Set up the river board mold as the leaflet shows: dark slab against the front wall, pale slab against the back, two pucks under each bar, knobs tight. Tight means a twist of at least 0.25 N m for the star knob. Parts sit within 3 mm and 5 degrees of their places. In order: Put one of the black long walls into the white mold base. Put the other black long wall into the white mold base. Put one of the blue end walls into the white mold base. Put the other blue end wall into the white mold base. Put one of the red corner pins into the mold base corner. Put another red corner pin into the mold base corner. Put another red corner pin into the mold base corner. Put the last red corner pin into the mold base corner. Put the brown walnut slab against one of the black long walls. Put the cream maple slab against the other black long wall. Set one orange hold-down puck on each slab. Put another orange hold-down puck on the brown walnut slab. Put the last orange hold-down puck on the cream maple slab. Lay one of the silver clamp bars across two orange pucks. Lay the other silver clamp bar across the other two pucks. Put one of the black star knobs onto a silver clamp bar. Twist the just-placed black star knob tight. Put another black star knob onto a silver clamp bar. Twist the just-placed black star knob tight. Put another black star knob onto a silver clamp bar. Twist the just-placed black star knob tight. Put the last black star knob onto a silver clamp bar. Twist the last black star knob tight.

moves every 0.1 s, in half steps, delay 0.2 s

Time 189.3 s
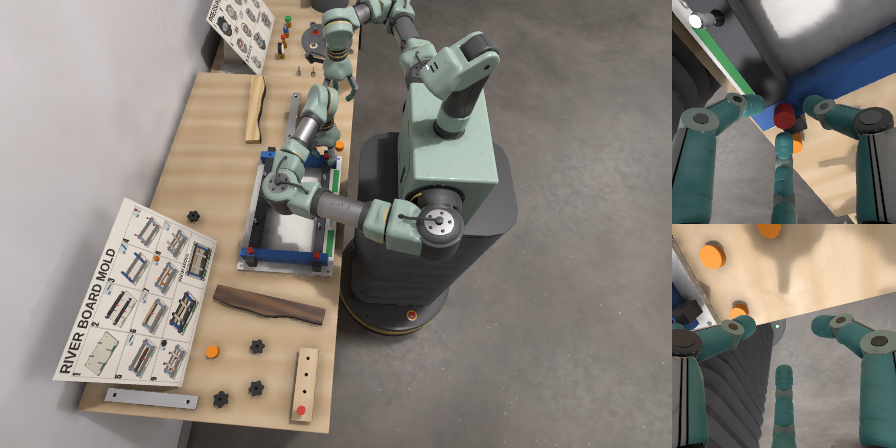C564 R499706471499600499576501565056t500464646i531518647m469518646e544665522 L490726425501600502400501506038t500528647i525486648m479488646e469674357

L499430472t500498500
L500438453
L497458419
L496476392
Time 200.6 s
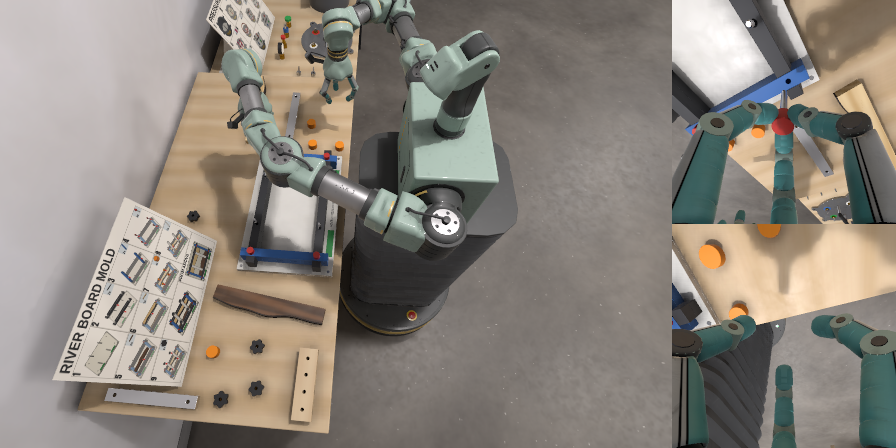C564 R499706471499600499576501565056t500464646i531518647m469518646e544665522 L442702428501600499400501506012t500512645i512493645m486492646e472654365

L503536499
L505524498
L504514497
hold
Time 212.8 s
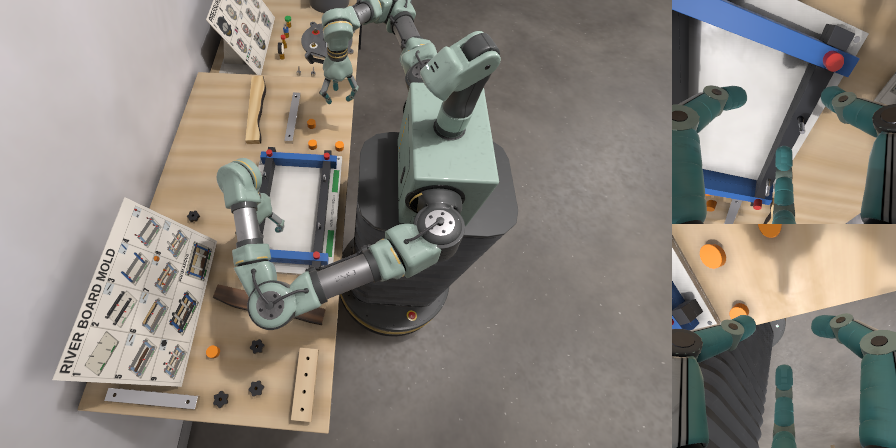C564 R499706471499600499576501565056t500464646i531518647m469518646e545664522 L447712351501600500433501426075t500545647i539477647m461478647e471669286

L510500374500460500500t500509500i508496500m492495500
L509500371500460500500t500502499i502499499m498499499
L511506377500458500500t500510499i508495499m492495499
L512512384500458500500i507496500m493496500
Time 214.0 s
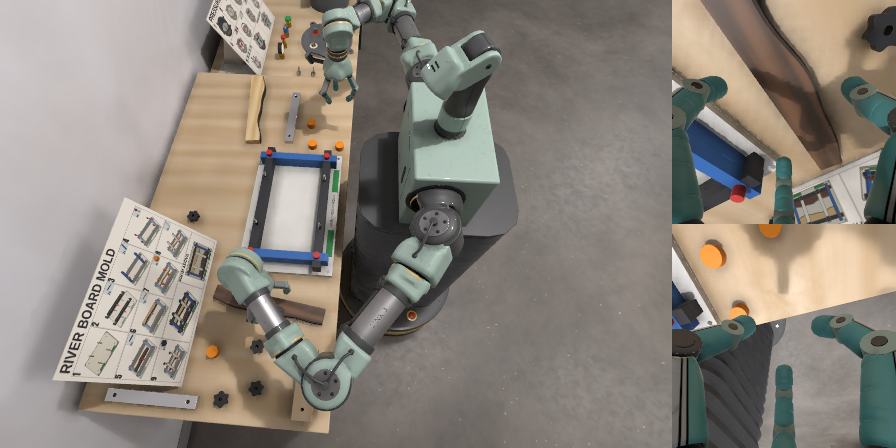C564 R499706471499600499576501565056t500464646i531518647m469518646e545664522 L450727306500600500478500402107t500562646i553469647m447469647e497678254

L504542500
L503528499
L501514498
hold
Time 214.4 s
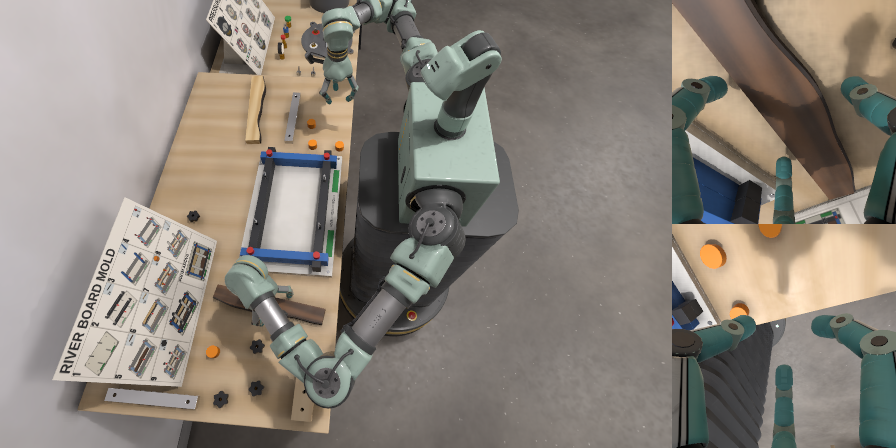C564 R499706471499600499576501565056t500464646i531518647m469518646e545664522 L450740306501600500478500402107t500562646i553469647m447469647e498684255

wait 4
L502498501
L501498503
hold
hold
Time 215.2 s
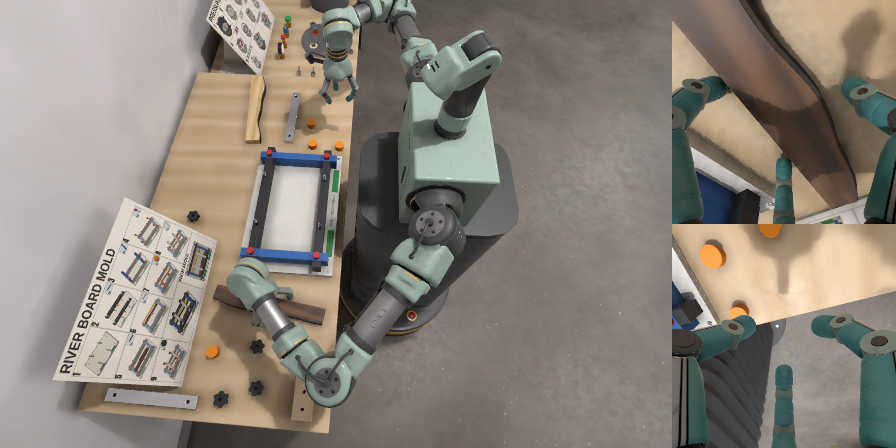C564 R499706471499600499576501565056t500464646i531518647m469518646e545664522 L450742306501600500478500402107t500562646i553469647m447469647e499685255

hold
L504500500t500495500
L506502501t500490500i497502499m503502499
Lt500493500
Lt500498500i496502500m504502500
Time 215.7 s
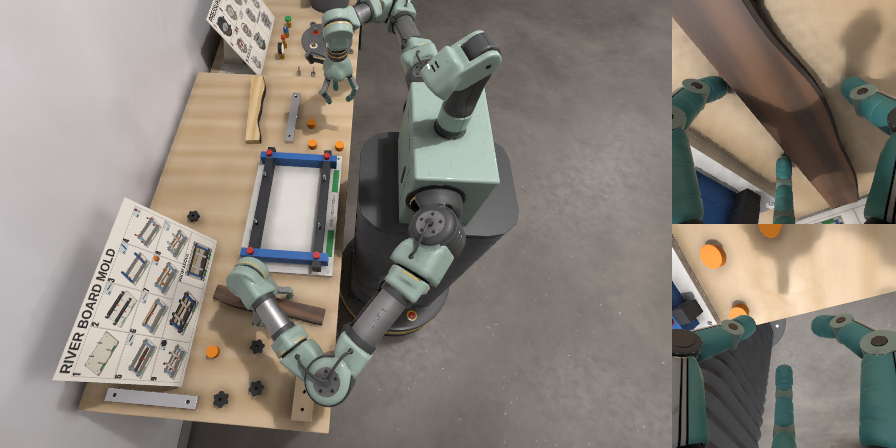C564 R499706471499600499576501565056t500464646i531518647m469518646e545664522 L450742306501600500478500402107t500560646i553469647m447469647e498686255

Li495503500m505503500
Li495503500m505503500
Lt500499500i496503500m505503500
Lt500498500i495503500m505503500
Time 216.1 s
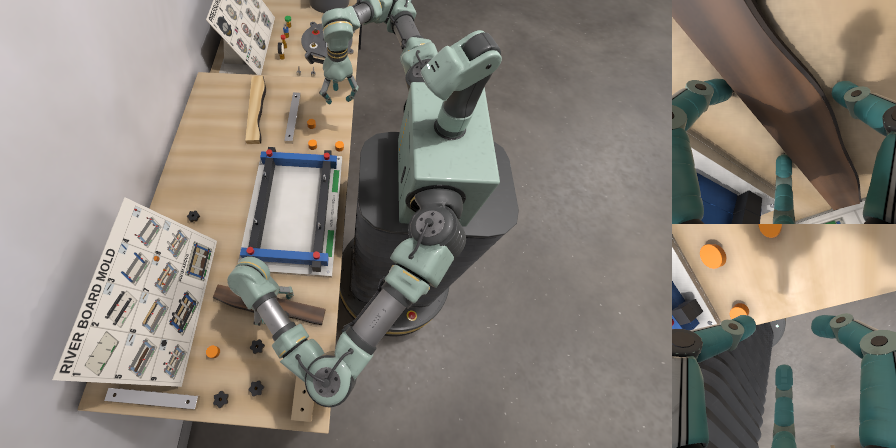C564 R499706471499600499576501565056t500464646i531518647m469518646e545664522 L450743306501600500478500402095t500554647i549472647m451472646e499686255

Lt500497500i495502500m505503500
Lt500496500i495502500m504503500
Lt500495500i496502500m504503500
Lt500495500i496503500m504502500
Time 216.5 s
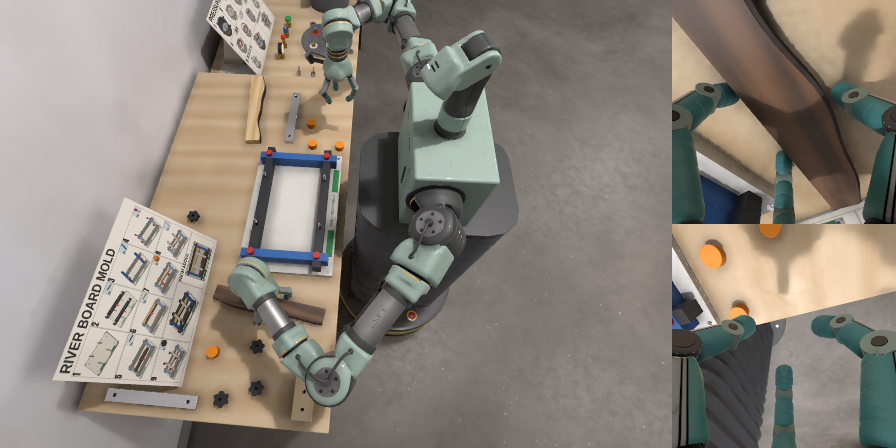C564 R499706471499600499576501565056t500464646i531518647m469518646e545664522 L450743306501600500478500402087t500553646i544475646m457475646e499686255

Lt500495500i496503500m504502500
Lt500500501i496503500m504502500
Lt500501500i496503500m504503500
Li496503500m499500500
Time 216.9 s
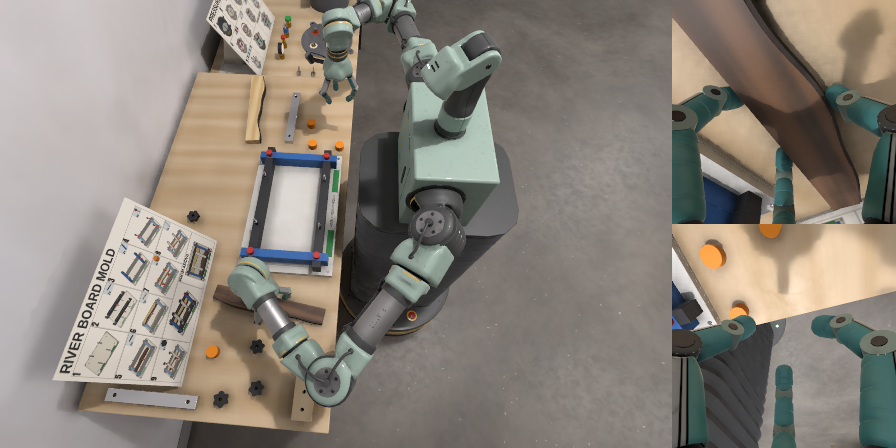C564 R499706471499600499576501565056t500464646i531518647m469518646e545664522 L450743306501600500478500402076t500548647i539477647m461478646e499686255

Li496503500
Li496503500
Li496503500
Li496503500
Li496503500
Li499502500
Lt500486498i485511494m517509496
Lt500472494i470519485m532518488
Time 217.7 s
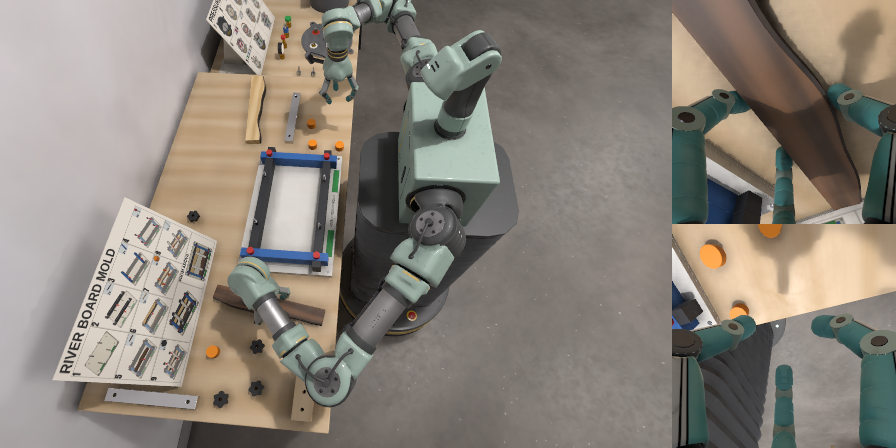C564 R499706471499600499576501565056t500464646i531518647m469518646e545664522 L450743307501600500478500402072t500550647i532480647m462478646e499686255

Lt500463489i462525476m539523480
L503498499t500462488i473524482m525521486
Lt500456484i485526487m513521491
Lt500459486i494527491m505523493
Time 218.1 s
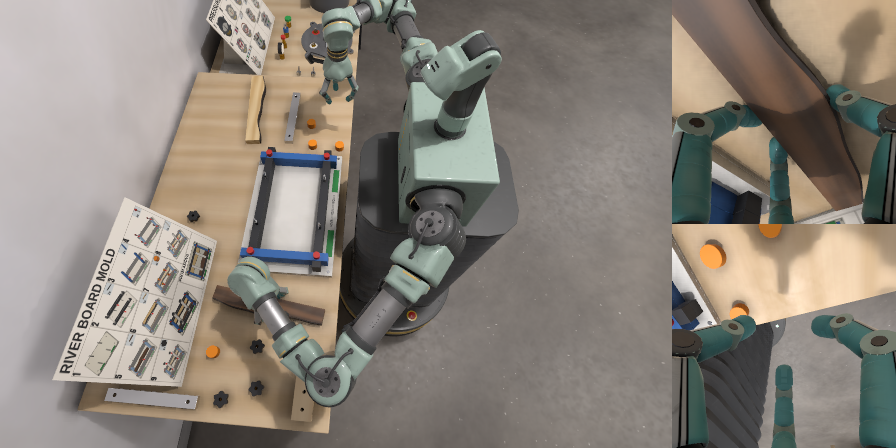C564 R499706471499600499576501565056t500464646i531518647m469518646e545664522 L450743306501600500478500402046t500548646i512482641m485483641e499686255

L503496499i496528491m504524493
L503492499i497529491m503524493
L501484498i498530491m502525493
L502474501i499530491m501525493
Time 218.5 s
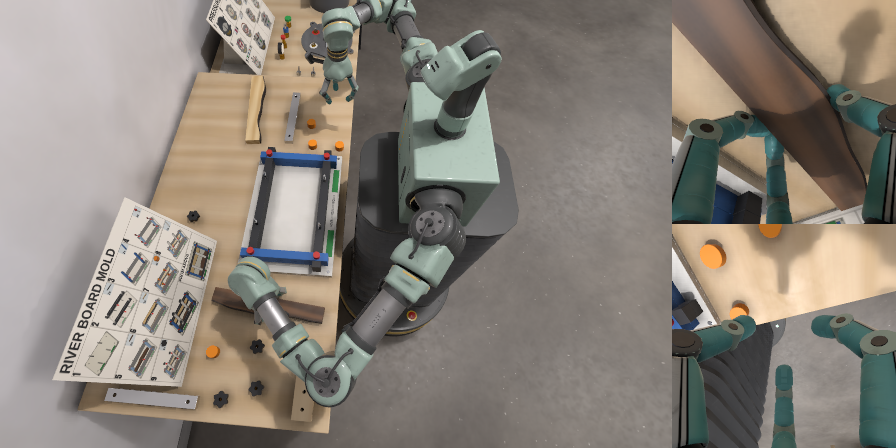C564 R499706471499600499576501565056t500464646i531518647m469518646e545664522 L450743306500600500478500402042t500548646i506483640m490483640e499686255

L502462501i500531491m500525493
L504456502i502531492m499525494
L503444499i503532492m498526494
L503432499i504532492m497526494
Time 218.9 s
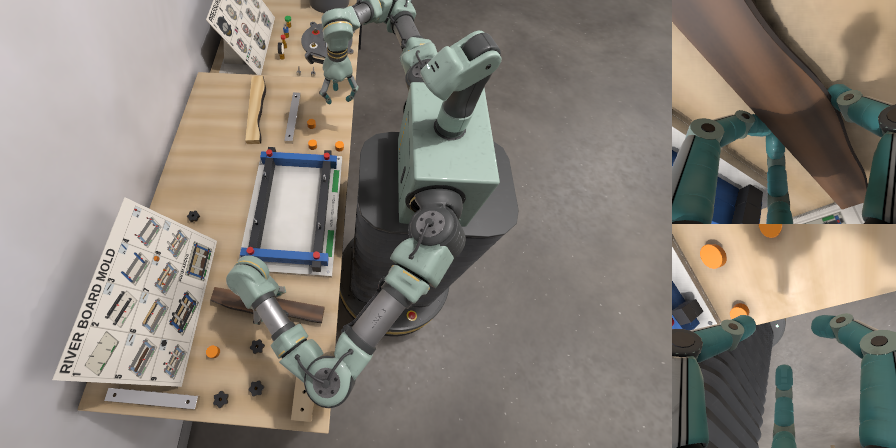C564 R499706471499600499576501565056t500464646i531518647m469518646e545664522 L450740307501600500478500402041t500549646i506484640m489484641e498684255

L504420497m496527493
L504410497
L504410500500502500500
L506416506i506531493
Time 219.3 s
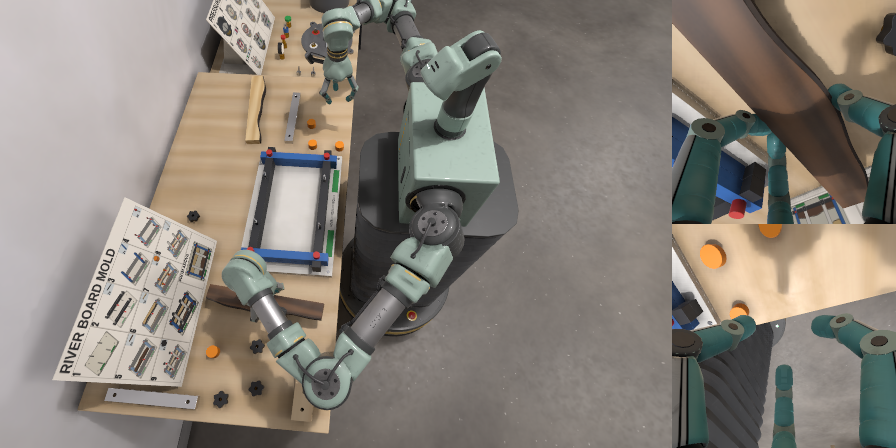C564 R499706471499600499576501565056t500464646i531518647m469518646e545664522 L450730306500600500478500402041t500550646i506484640m488485641e497679254

L510432519500508500500
L512450533500518500500
L514468546500528500500
L517484554500534500500
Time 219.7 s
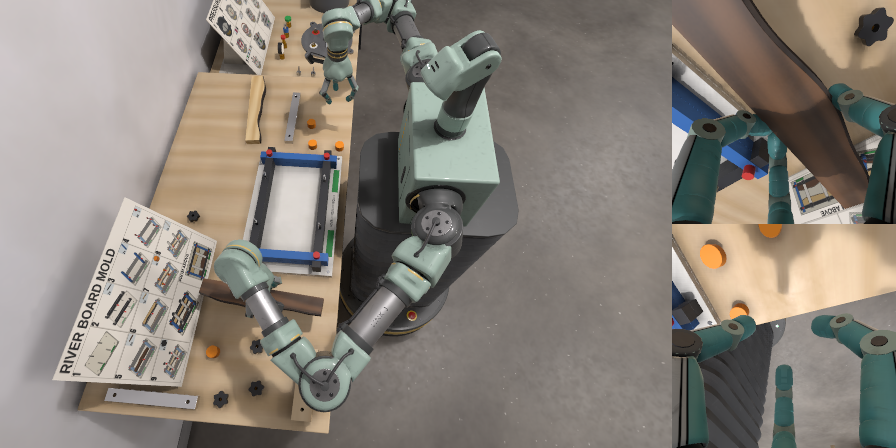C564 R499706471499600499576501565056t500464646i531518647m469518646e545664522 L451717307500600500477500403041t500550646i506484640m488485641e495672254

L517492561500534500500
L518496564500534500500
L517496566500534500500
L515496565500536500500
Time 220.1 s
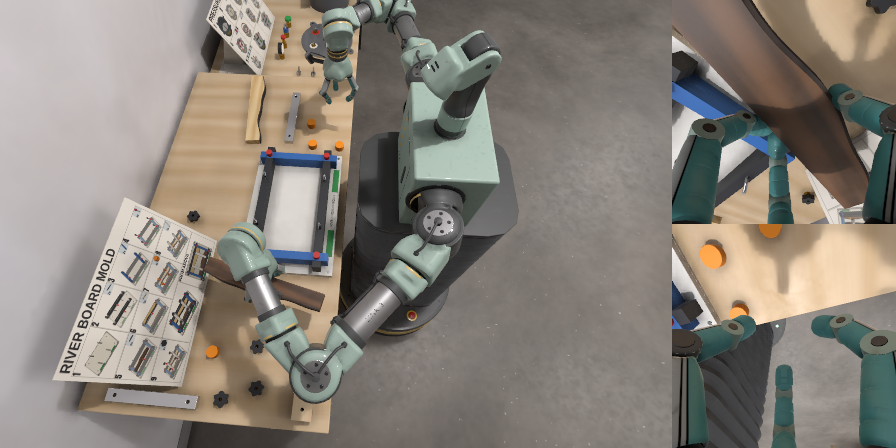C564 R499706471499600499576501565056t500464646i531518647m469518646e545664522 L453713315500600500461500408041t500550646i506484640m487485641e491670258

L516496563500536500500
L518496559500536500500
L521496559502534501500
L521494559502534501500t500458485i507531494m497527494
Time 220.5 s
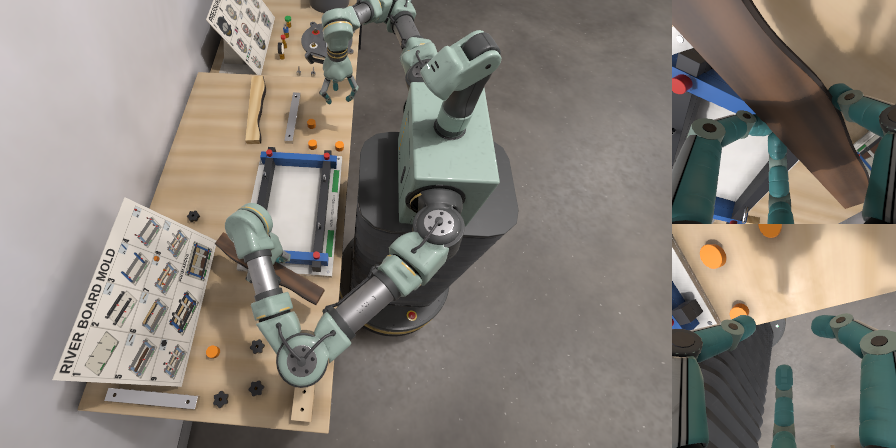C564 R499706471499600499576501565056t500464646i531518647m469518646e545664522 L456713326501600500443500418041t500550646i506484640m487485641e485670265

L520494560502534501500
L520494560499534502500
L520496560499534502500
L521498563500534500500
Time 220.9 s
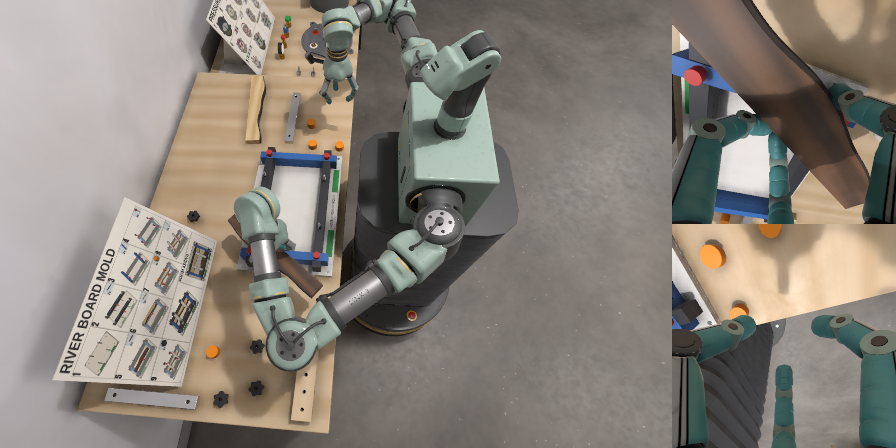C564 R499706471499600499576501565056t500464646i531518647m469518646e545664522 L459713336500600500428501431041t500550646i506485641m487486642e480669271

L521498563500534500500
L519498562500536500500
L520498560502534501500
L523498564502534501500e473506560
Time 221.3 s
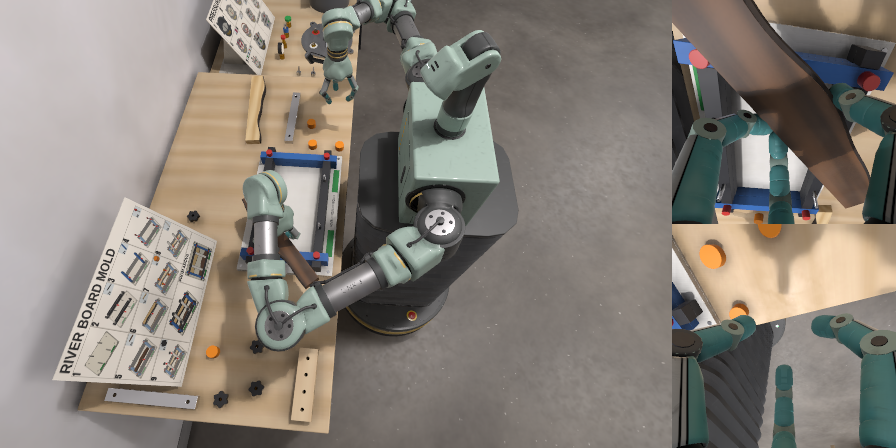C564 R499706471499600499576501565056t500464646i531518647m469518646e545664522 L462713347500600500416500446041t500551646i506485641m487486642e474669280

L525498563500534500500
L524496565500536500500
L521494563500536500500
L519496562502534501500
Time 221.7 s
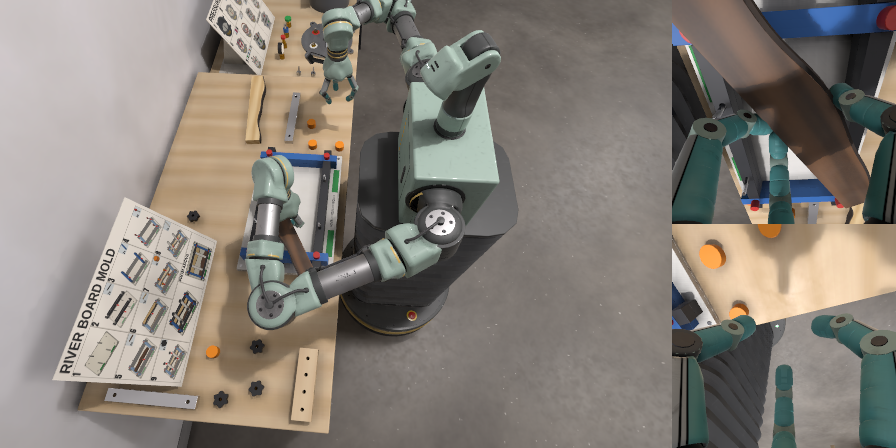C564 R499706471499600499576501565056t500464646i531518647m469518646e545664522 L465713358500600500407500464041t500551646i506485641m487486642e469669289

L518496559502534501500
L520496560502534501500
L520494560500534500500
L521496559499534502500
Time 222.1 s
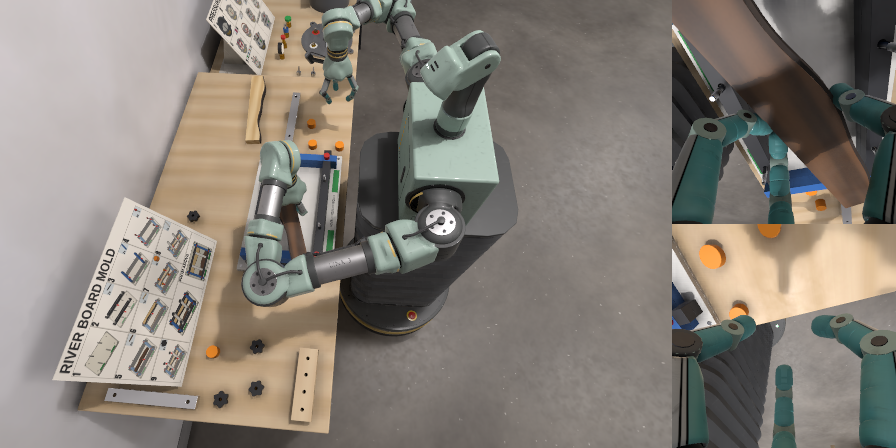C564 R499706471499600499576501565056t500464646i531518647m469518646e545664522 L468713369500600500401500484041t500551646i506485641m487486642e466668300

L518504551499530502500
L515514540502524501500
L510526528502516501500
L505534516
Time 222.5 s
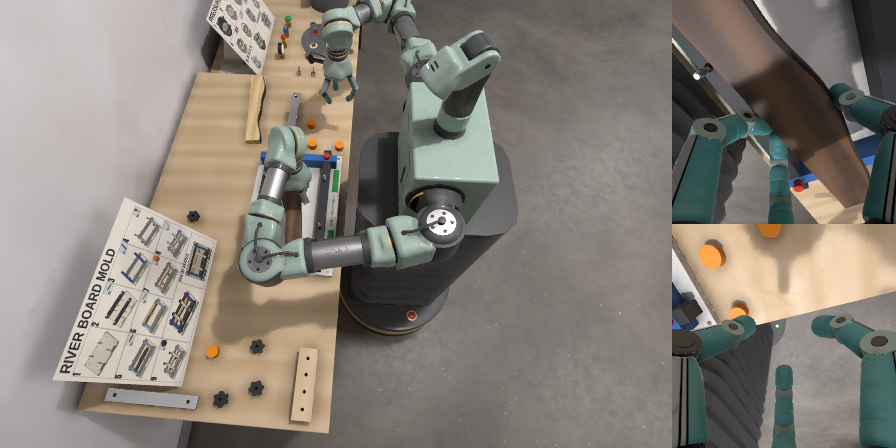C564 R499706471499600499576501565056t500464646i531518647m469518646e545664522 L470713378500600499400500501041t500551646i506485641m487486642e463666310

L502538505
L502538501500502500500
L501530498
L501522498
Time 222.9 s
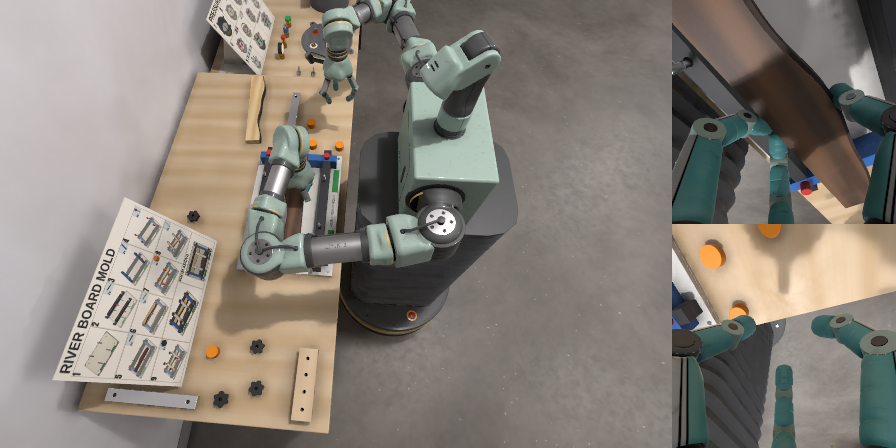C564 R499706471499600499576501565056t500464646i531518647m469518646e545664522 L472719383499600500401499510041t500551646i506485641m487486642e463670314

L501512498
hold
hold
hold
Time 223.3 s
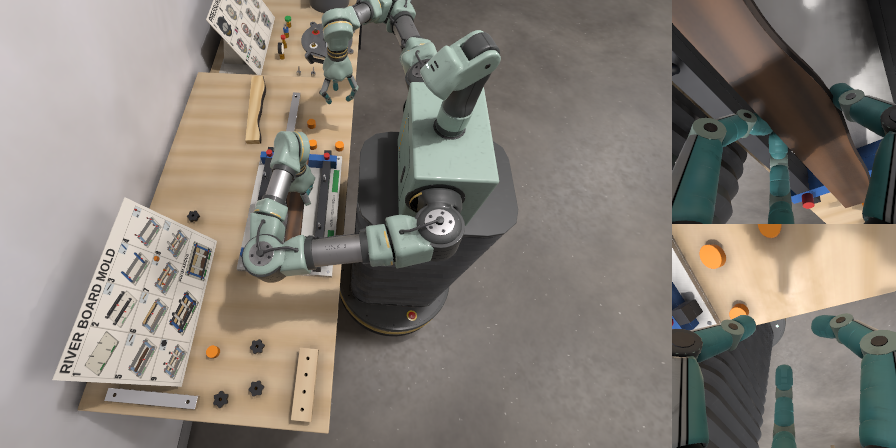C564 R499706471499600499576501565056t500464646i531518647m469518646e545664522 L471724383500600500401500511041t500551646i506485641m487486642e464673314

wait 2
L503496499
hold
L504498497
L507502495501502503500
L510506494
L510508494503504504500
L510506494503504504500
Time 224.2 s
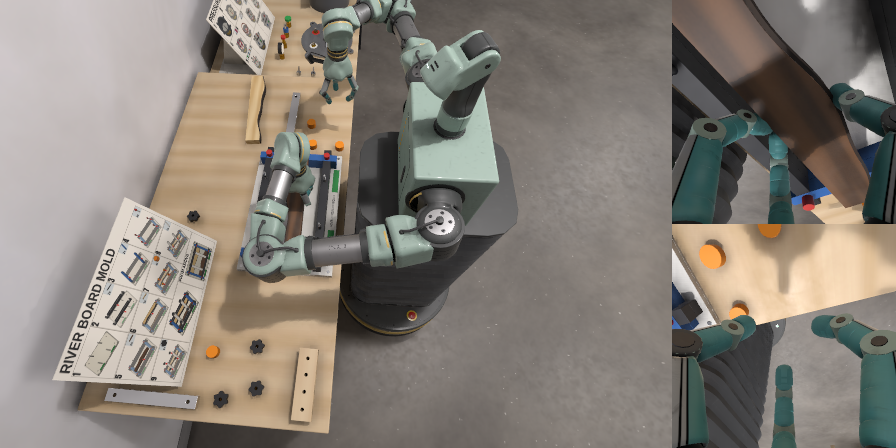C564 R499706471499600499576501565056t500464646i531518647m469518646e545664522 L472724383499600500401499511041t500551646i506485641m487486642e464673314

L510506494
L507504495501502503500
L505504496501502503500
L504500497
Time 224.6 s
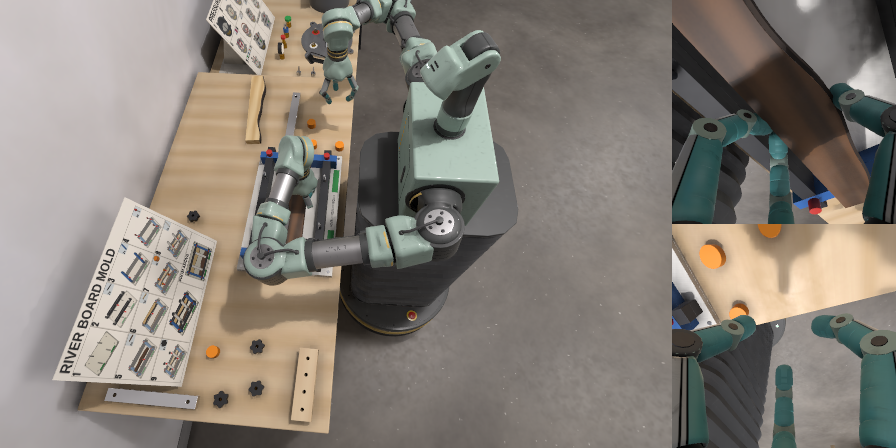C564 R499706471499600499576501565056t500464646i531518647m469518646e545664522 L473726382498600501401498513041t500551646i506485641m487486642e464675313

hold
hold
hold
hold
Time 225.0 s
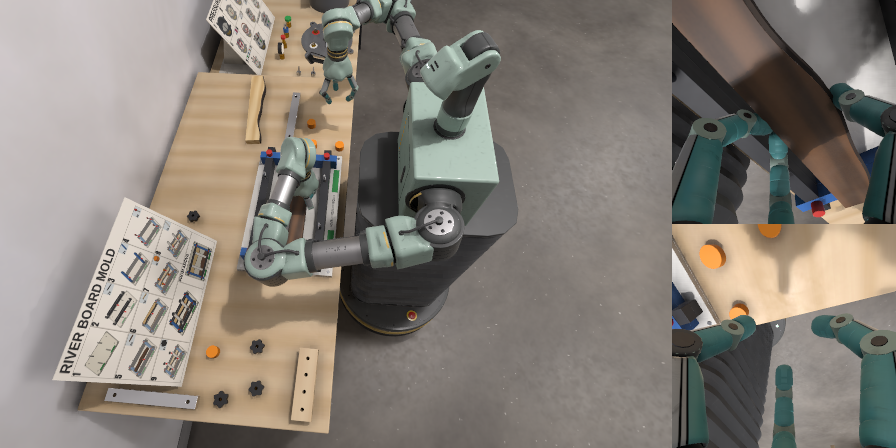C564 R499706471499600499576501565056t500464646i531518647m469518646e545664522 L473727382497600501401497514041t500551646i506485641m487486642e464675312

hold
hold
L502496496
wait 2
L502498496
L502498496501500503500
L500500496
L500502496
L500502496499500502500
L502504496
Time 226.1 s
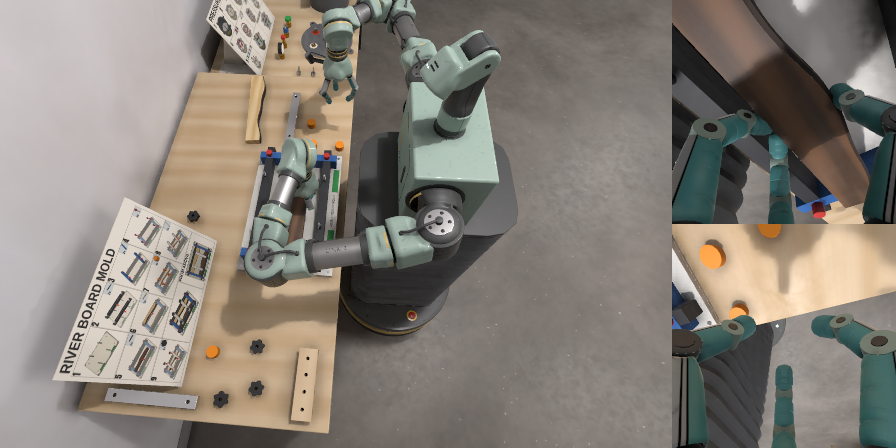C564 R499706471499600499576501565056t500464646i531518647m469518646e545664522 L473727382496600501401496514041t500551646i506485641m487486642e464675312

L501504498
L501506498
L501506498i507529494m499525493
L502506496
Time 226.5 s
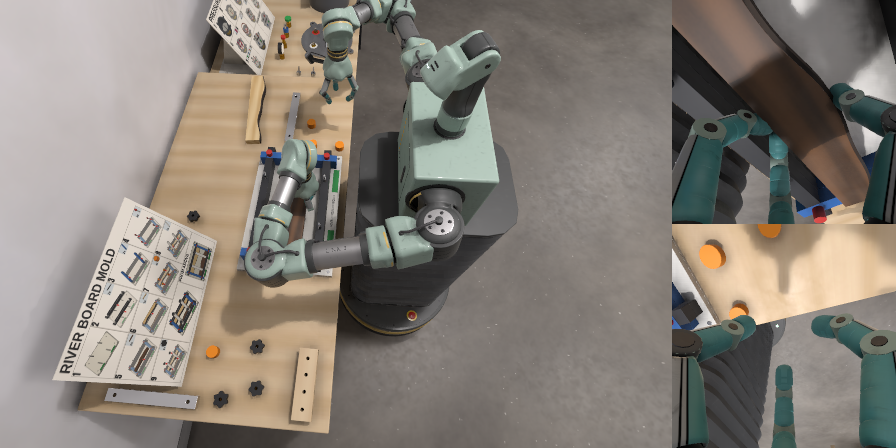C564 R499706471499600499576501565056t500464646i531518647m469518646e545664522 L473729381495600501401495514041t500551646i506485641m487486642e464676312

hold
L503500499
L503498499
hold
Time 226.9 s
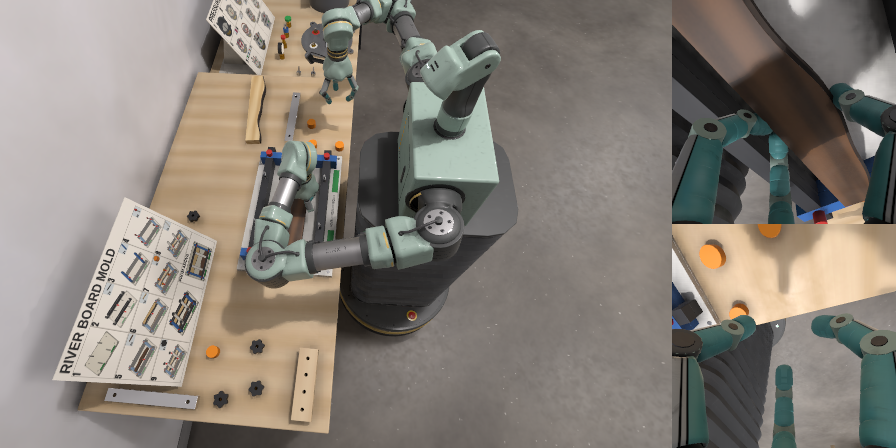C564 R499706471499600499576501565056t500464646i531518647m469518646e545664522 L473730381495600501401495514041t500551646i506485641m487486642e464677312

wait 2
L504498497
L504502497
L504506497
L504508497
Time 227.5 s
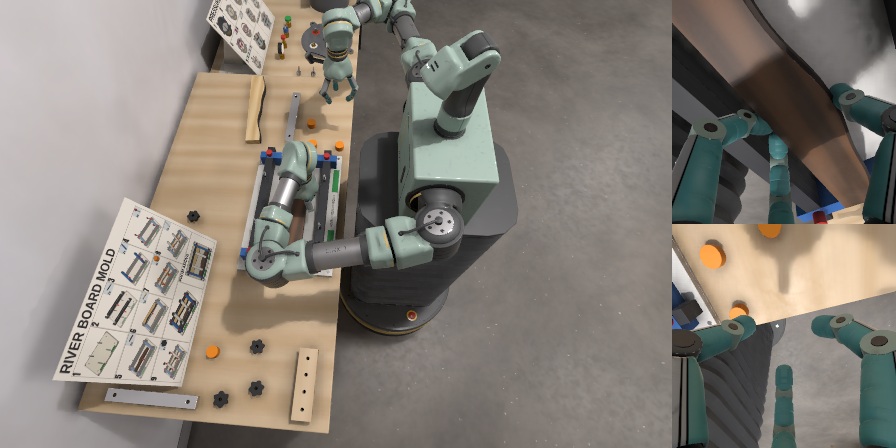C564 R499706471499600499576501565056t500464646i531518647m469518646e545664522 L473730382495600501401495514041t500551646i506485641m487486642e464677312

L503508499
L503510499
L503510499
L504510497
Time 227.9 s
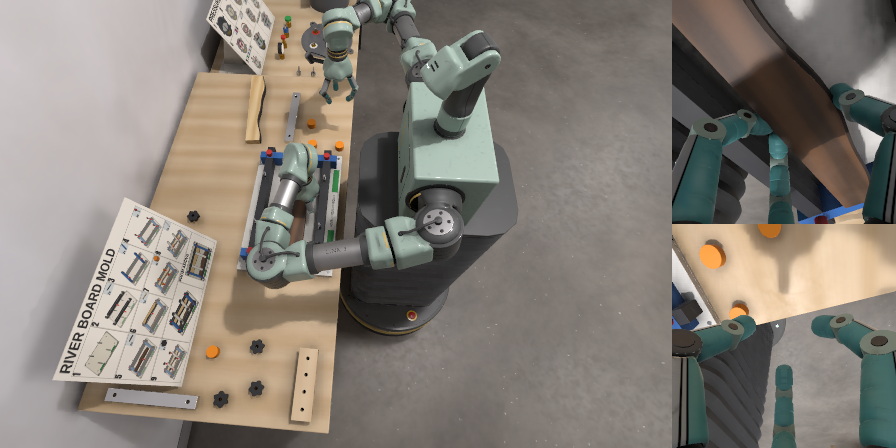C564 R499706471499600499576501565056t500464646i531518647m469518646e545664522 L473732382495600501401495514041t500551646i506485641m487486642e465678312

L502510496e504518497
L502510496
L501512498
L503510499
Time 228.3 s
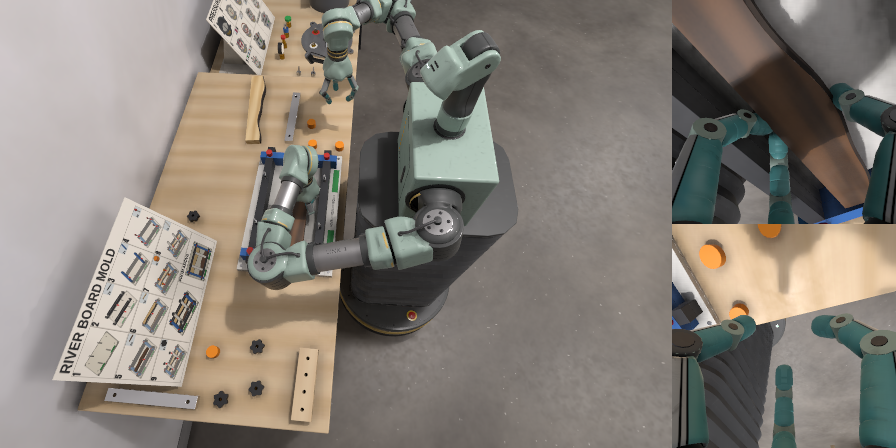C564 R499706471499600499576501565056t500464646i531518647m469518646e545664522 L473735382495600501401495514041t500551646i506485641m487486642e465680312

L504510500
L504508500
L504508500
L503508499
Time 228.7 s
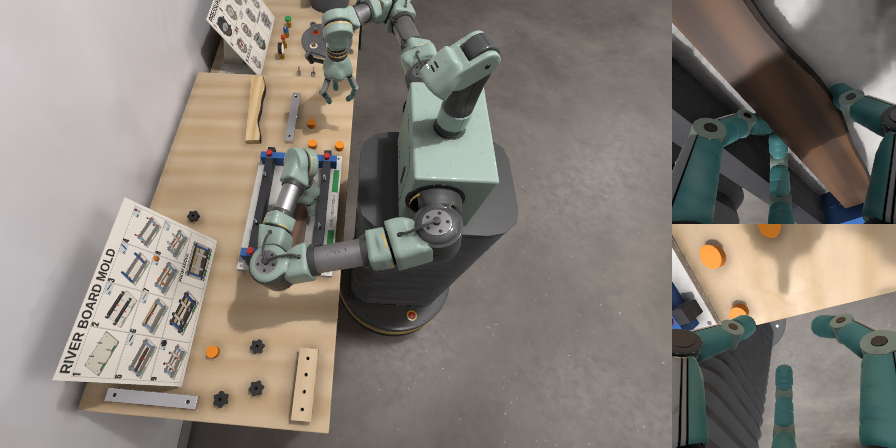C564 R499706471499600499576501565056t500464646i531518647m469518646e545665522 L473737382495600501401495514041t500551646i506485641m487486642e466682312

L501506498
hold
hold
hold
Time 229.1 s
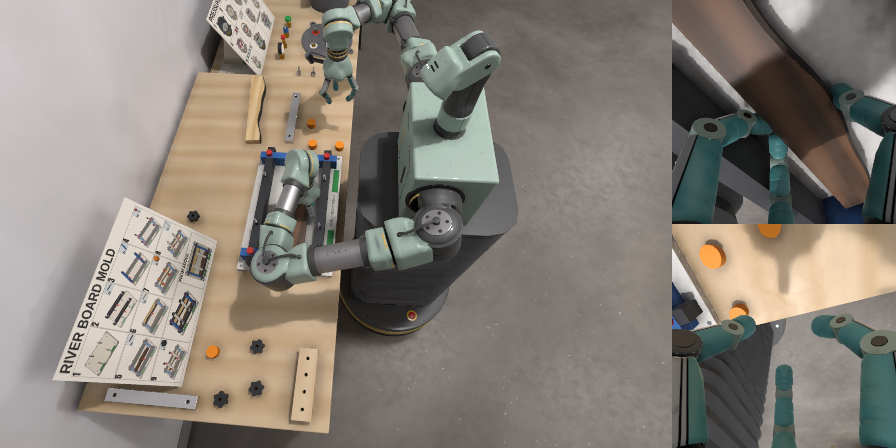C564 R499706471499600499576501565056t500464646i531518647m469518646e545665522 L474739382495600501401495514041t500551646i506485641m487486642e466683312

L495500497t500477496i500511498m502511497
L490500497t500501500i499500500m501500500
L490500497t500501500i501499500m499499500
L494498499t500502500i503499500m497499500
L498492499t500502500i505499501m495499501
L501486498t500507500i515495503m485495503
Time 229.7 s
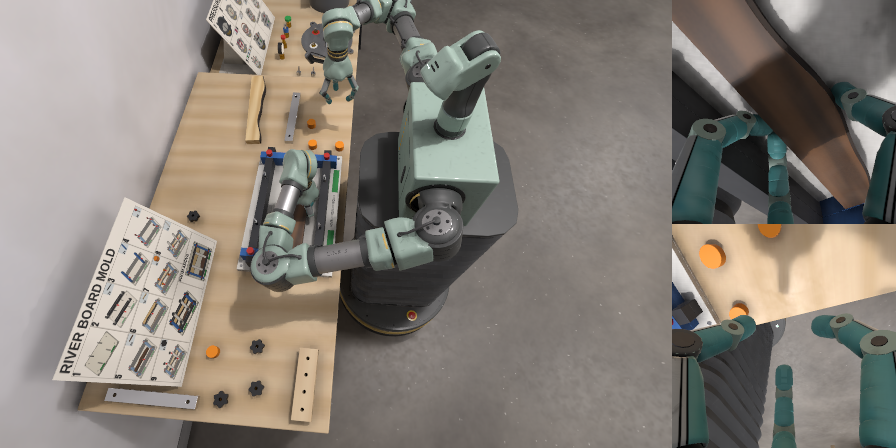C564 R499706471499600499576501565056t500464646i531518647m469518646e545665522 L472739382495600501401495514044t500553646i506484641m488485642e466683312

L502478496t500512500i533486504m470487503
L502474496t500502500i530493504m481494503
L501470498t500501500i522496502m485495501
L500472500t500491500i501506501m502504501
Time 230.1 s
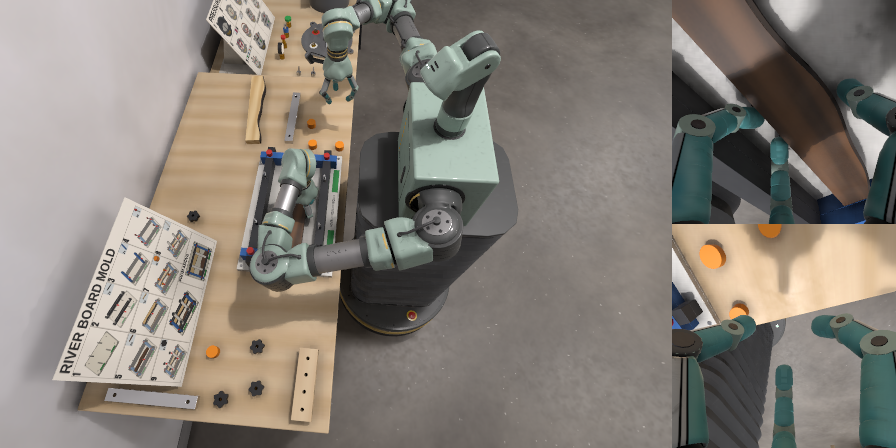C564 R499706471499600499576501565056t500464646i531518647m469518646e545665522 L472738382495600501401495514059t500558646i516480643m477482644e466682312

L496478503501498498500t500484500i497505500
L492488502500496496500t500485500i493505500m507505500
L489496503498494495500t500488500i490506500m510506500
L487500502498494495500t500488500i490506500m510506500
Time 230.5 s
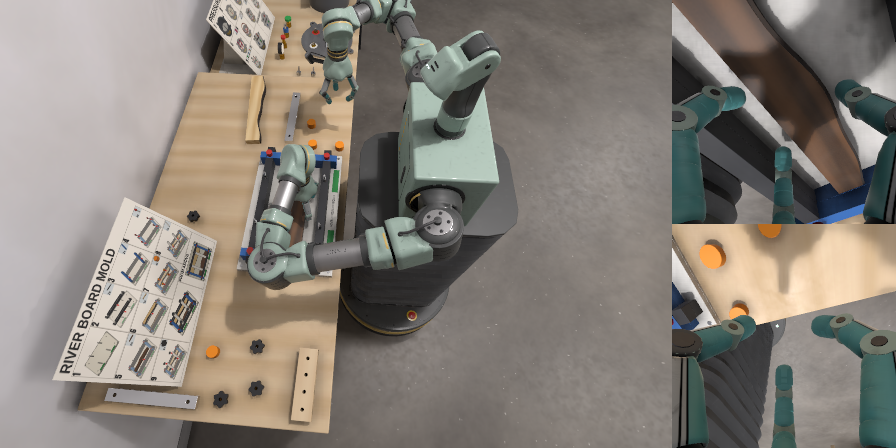C564 R499706471499600499576501565056t500464646i531518647m469518646e545665522 L471733382495600501401495514077t500553646i538478647m463478647e465679312

L489500503500494496500t500488500i490506500m510506500
L492500502500494496500t500488500i490506500m510506500
L494500503499494497500t500488500i490506500m510506500
L495498502t500488500i489506500m510506500
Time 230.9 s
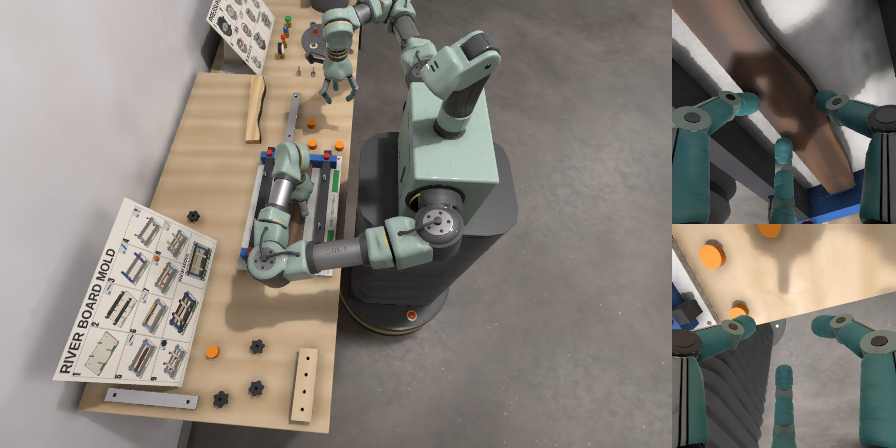C564 R499706471499600499576501565056t500464646i531518647m469518646e545665522 L469733383498600500401498511049t500536647i527484647m474485647e465679313

L497498501t500488500i495503500m505503500
L500498500t500490500i495503500m504503500
Lt500495500
Lt500498499i495503498m505503498
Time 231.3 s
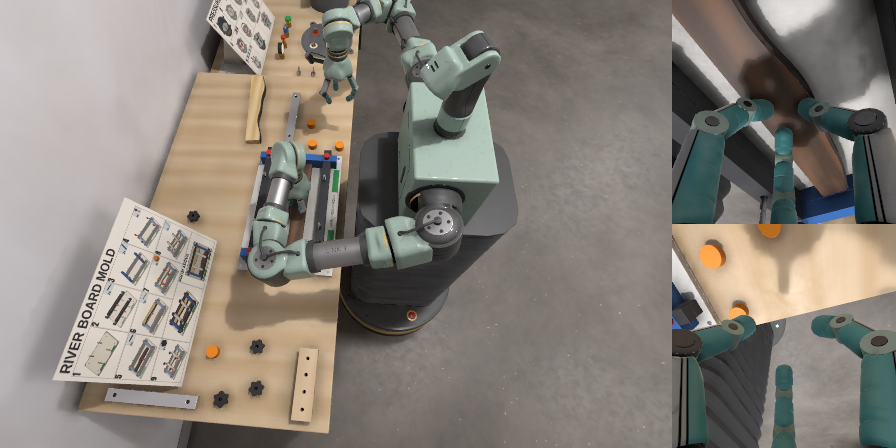C564 R499706471499600499576501565056t500464646i531518647m469518646e545665522 L468733383500600500400500508022t500521647i516491647m485491647e465679313

Lt500492496i487507494m513507494
Lt500499500i500500501m500499500
Li504498502m496498502
hold
